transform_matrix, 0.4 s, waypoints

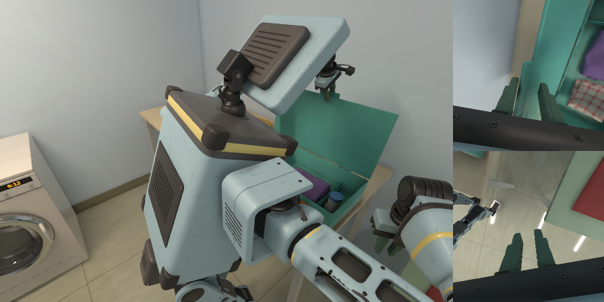R 341 -376 1001, 2 4 -100, 71 -71 -1, 20. L 643 138 1210, 47 9 -88, -86 -16 -48, 32. Base. Camera -179 -504 1547, 37 75 -55, 89 -45 -2
right matrix: 0.709 0.705 0.023 0.341 0.704 -0.709 0.037 -0.376 0.042 -0.010 -0.999 1.001; gripper: 0.020
left matrix: 0.183 -0.864 0.469 0.643 -0.983 -0.161 0.086 0.138 0.001 -0.477 -0.879 1.210; gripper: 0.032
base: 0.000 0.000 0.000

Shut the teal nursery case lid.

left matrix: 0.182 -0.865 0.467 0.621 -0.983 -0.161 0.085 0.134 0.001 -0.475 -0.880 1.212
